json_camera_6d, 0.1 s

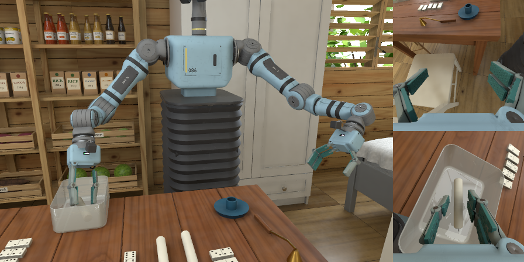R -312 186 808, 11 95 -28, -82 -7 -57, 40. L 405 122 904, -61 76 -21, -40 -7 91, 120. Camera 438, 0 -96 -27
{"right": {"position": [-0.312, 0.186, 0.808], "rotation": [0.567, -0.297, -0.768, -0.815, -0.074, -0.574], "gripper": 0.040}, "left": {"position": [0.405, 0.122, 0.904], "rotation": [-0.683, -0.640, -0.353, -0.404, -0.071, 0.912], "gripper": 0.120}}

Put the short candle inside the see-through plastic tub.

{"right": {"position": [-0.312, 0.145, 0.801], "rotation": [0.567, -0.298, -0.768, -0.815, -0.072, -0.575], "gripper": 0.040}, "left": {"position": [0.405, 0.122, 0.904], "rotation": [-0.683, -0.640, -0.352, -0.404, -0.071, 0.912], "gripper": 0.120}}
